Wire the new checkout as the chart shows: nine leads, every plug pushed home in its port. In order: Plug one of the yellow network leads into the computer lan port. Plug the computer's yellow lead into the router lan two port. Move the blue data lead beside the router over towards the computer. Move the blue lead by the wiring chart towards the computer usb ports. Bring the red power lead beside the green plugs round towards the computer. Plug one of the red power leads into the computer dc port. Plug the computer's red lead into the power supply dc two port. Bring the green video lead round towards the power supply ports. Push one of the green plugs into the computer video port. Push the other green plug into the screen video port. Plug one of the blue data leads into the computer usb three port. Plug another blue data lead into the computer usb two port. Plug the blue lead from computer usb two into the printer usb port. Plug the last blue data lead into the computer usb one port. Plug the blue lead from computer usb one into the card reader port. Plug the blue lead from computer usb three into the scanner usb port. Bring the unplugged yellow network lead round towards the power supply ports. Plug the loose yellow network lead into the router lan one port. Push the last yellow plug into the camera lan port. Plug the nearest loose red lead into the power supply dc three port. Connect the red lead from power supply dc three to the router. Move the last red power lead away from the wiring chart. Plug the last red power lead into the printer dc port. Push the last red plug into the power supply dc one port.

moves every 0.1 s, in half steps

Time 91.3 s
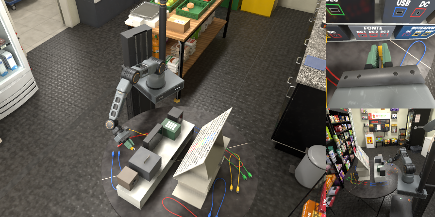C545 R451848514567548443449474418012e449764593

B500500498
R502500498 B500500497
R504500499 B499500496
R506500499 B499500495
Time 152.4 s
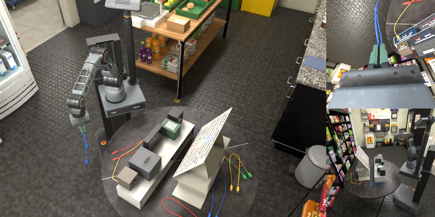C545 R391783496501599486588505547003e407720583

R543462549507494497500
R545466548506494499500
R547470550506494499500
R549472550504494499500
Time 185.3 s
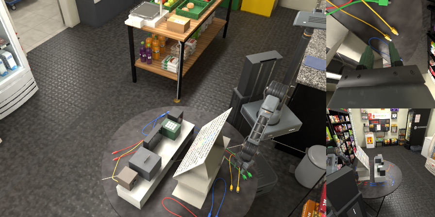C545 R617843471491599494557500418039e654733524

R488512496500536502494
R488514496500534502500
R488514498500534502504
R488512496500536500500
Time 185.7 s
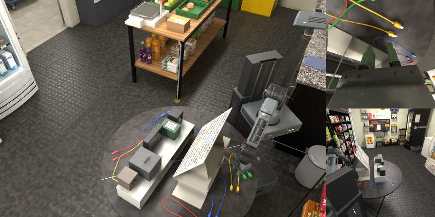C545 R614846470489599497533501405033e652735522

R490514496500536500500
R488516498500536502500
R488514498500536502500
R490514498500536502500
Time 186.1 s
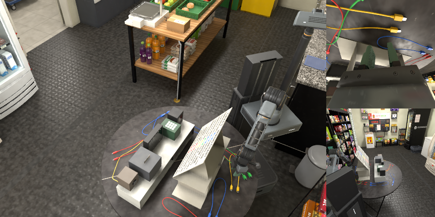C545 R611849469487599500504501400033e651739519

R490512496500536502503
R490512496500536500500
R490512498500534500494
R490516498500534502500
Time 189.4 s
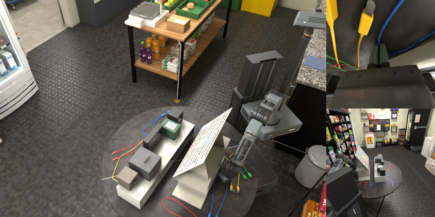C545 R599876472492598517410500457003e638765509

hold
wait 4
R501488496
R502474490498500500500
R503460484
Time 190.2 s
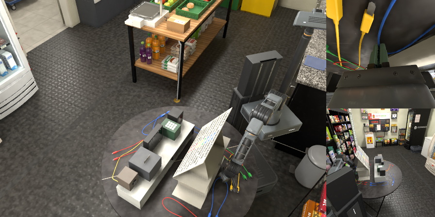C545 R600872471492598516410500457003e639763510

R503450480498500500500
R505444481496500497500
R505438481496500497500
R504434478496500497500
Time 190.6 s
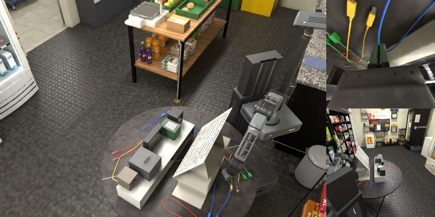C545 R601859466493599514410500457003e642756511

R502434476
R502434478496500499500
R500436478496502499500
R497432479498502498500
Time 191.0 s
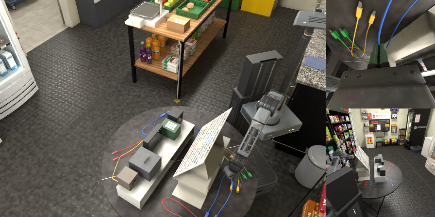C545 R601844461494599511409500458003e644750514

R495430481498502498500
R495430483
R495430483498502500500
R497432483496502499500
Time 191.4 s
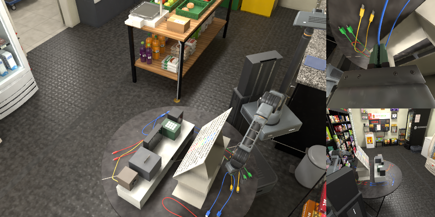C545 R600828457495599510409500459003e646745516

R497432481496502497500
R497434481498502498500
R497432479498502500500
R499430484498504500500
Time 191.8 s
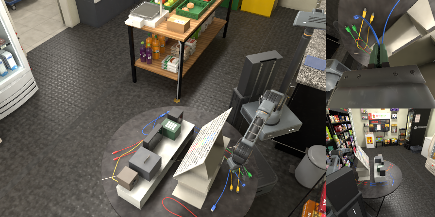C545 R599813453496600508408500461003e647743517

R500430486496504497500
R503432492496504497500
R504432499496504497500
R507436505494504497500
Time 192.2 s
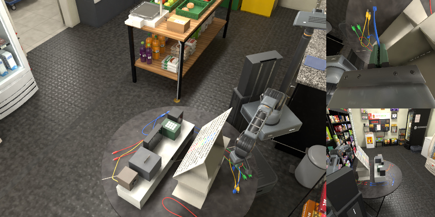C545 R600798452498600504407500464003e648741518

R508444511494506499500
R508450513496506499500
R508456511496504497500
R505464509496504497500
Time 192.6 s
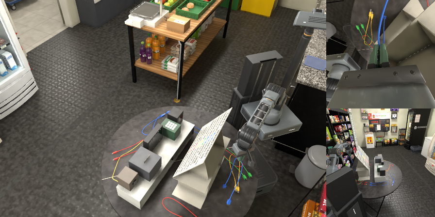C545 R602787454500600501405500467003e651736523

R503472507
R502486502
hold
R500500500
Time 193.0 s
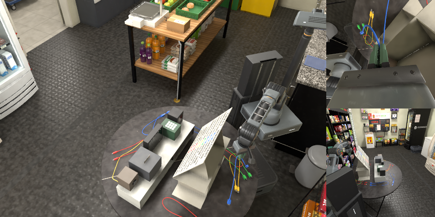C545 R602784455500600500405500468003e651735524

hold
hold
hold
hold
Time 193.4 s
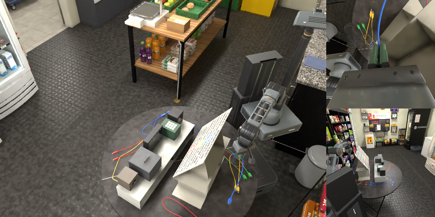C545 R602784455500600501405500468003e651735524

hold
R510500512498504500500
R520500526498508500500
R530496539500510500500
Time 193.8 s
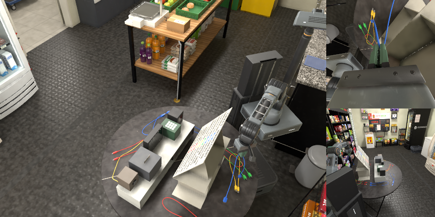C545 R605784459500600500404500472003e653731527

R537496547500512500500
R542496555500516500500
R547494562500516500500
R548496565502516500500
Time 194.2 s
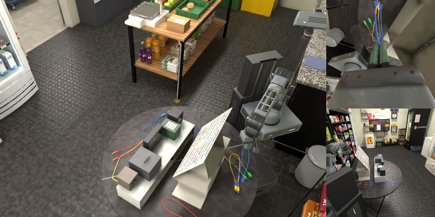C545 R615783471499600499401499483003e662721538

R548498567502518498500
R548498565500518498500
R547498562500516500500
R546498564502516500500
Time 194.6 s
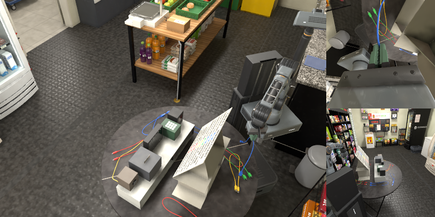C545 R626783486499600500400499496003e672715552

R544496564502518498500
R538496565500518498500
R533498570500518500500
R528498575500518500500
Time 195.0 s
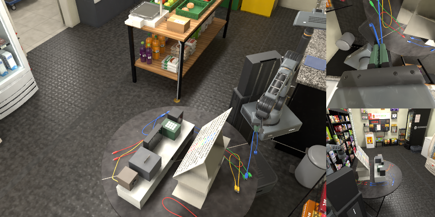C545 R634783501499600499401499511003e681712566

R524500579502518498500
R515502579502518498500
R505506580500518500500
R499506581500518500500
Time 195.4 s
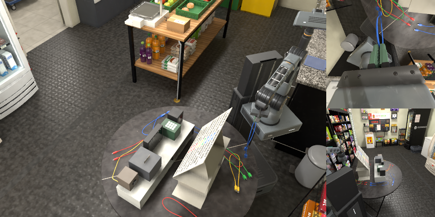C545 R637784519500600499403500524003e692713578

R496504576502518500500
R488506577502518500500
R483506578502516500500
R481506578502516500500
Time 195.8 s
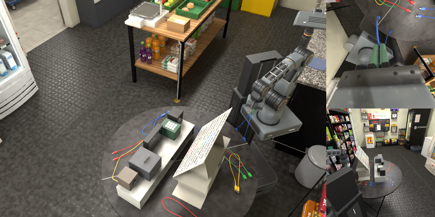C545 R635786536500600499407500537003e702716582

R479506578502516500500
R477504577502516500500
R477506577502516500500
R474516573502514500500
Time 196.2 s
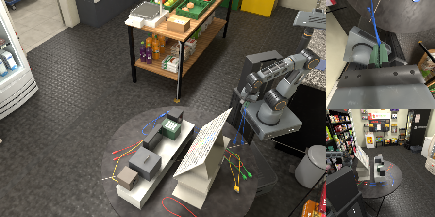C545 R631787553500600499413500549003e710717577

R469528566502514500500
R461544552502512500500
R457556540502508500500
R454558531502506500500
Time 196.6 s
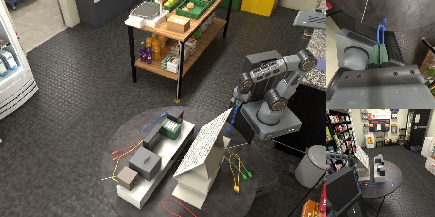C545 R623798564501600500417500556003e702715570

R453556529500506502500
R451556529500506502500
R449558530500506500500
R446558532500506500500
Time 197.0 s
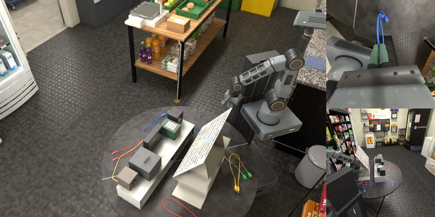C545 R612811571501600500420501560003e684712568

R449558530502506502500
R449558530502504502500
R446556532500504502500
R444556531500506502500
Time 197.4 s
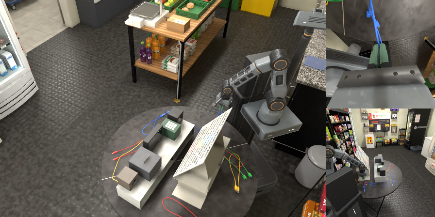C545 R601823578500600500423500563003e665714570

R446556532502506500500
R446556532502506500500
R446556532500506502500
R448556532500504502500
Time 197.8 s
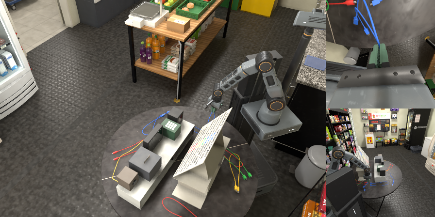C545 R590836585500600500426500567003e647721574

R450556532500504502500
R450556530500506500500
R449554526502506500500
R447554526502506502500
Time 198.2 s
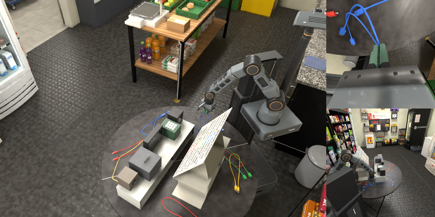C545 R579848591500600500429500570003e633731579

R447556526500506502500
R447558528500506500500
R447556530500506500500
R446550532500506502500
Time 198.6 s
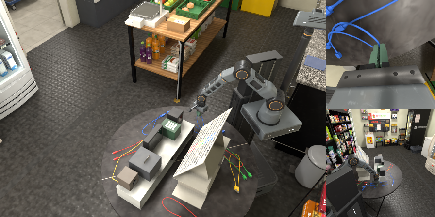C545 R568860598501600500432501574003e622744584

R444544533502508502500
R440540535502510500500
R437536536500512500500
R437530538500512502500
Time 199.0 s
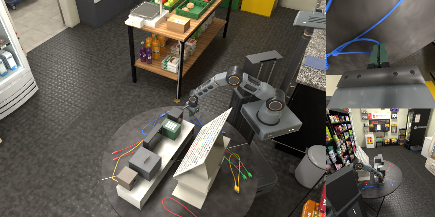C545 R555869606501600500438500579003e614758588

R438526534500512502500
R445522528500510500500
R453520525502510500500
R464516521502508502500
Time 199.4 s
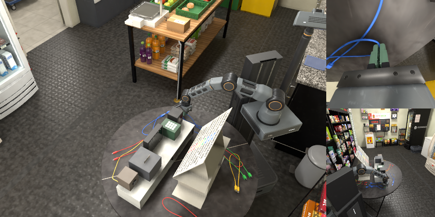C545 R543873612500600500445500583003e610774591

R473512516500506502500
R484506510
hold
hold
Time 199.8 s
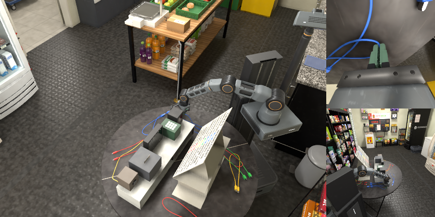C545 R541875614500600500447500585003e609779592

hold
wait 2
R500500500500500500519
hold
hold
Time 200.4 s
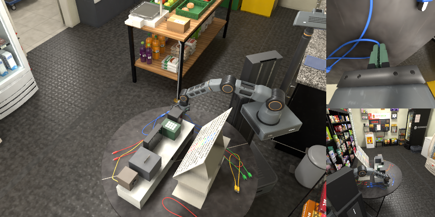C545 R541875614500600500446500584003e609779592

hold
hold
hold
hold
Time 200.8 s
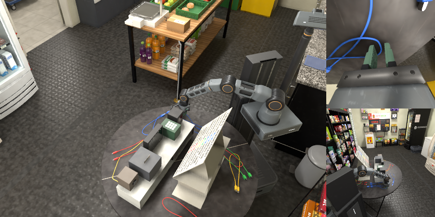C545 R541875614500600500446500584022e609779592

hold
R502482498500498500500
R506462499500496500503
R511440498500494500500
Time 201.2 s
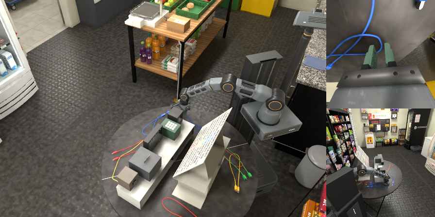C545 R541870614500600500445500584022e610775592

R515428494500492500505
R527428484500482500500
R541440474500472498500
R548456467500466498500
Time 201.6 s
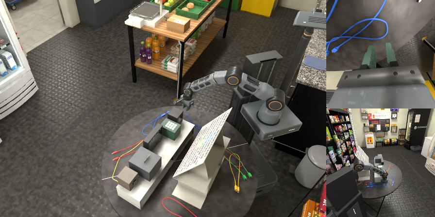C545 R547856610499600500434499575027e614758589

R550472464500462498500
R550480464500462500500
R549480461498462500504
R548480463498464498500
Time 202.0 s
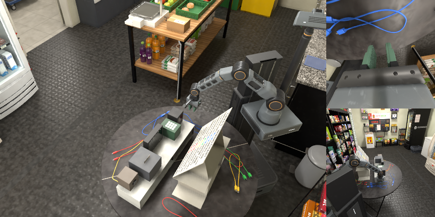C545 R558850602499600500415499553027e621745585

R546480465500464498500
R548480465500462500500
R550480466500462500500
R550480466500464498500
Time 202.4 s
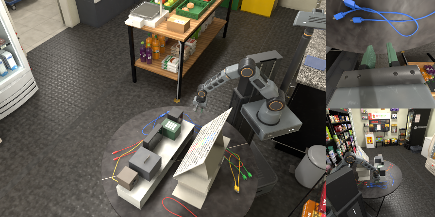C545 R569846594499600500404499527031e628736581

R551480462500464498500
R549482461500462500500
R548482463498462500503
R547482463498464498500
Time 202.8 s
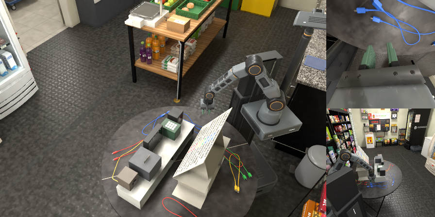C545 R580841586499600500400499498031e636728576

R547486461500464498500
R547490459500462500496
R545490459500462500500
R543492460500464498500
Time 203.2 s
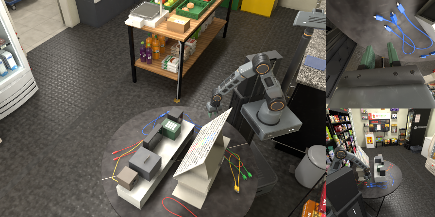C545 R590838576499600500405500469034e644723572

R543494458500464498506
R544498456498462500500
R542500456498464500500
R540500456500464500500
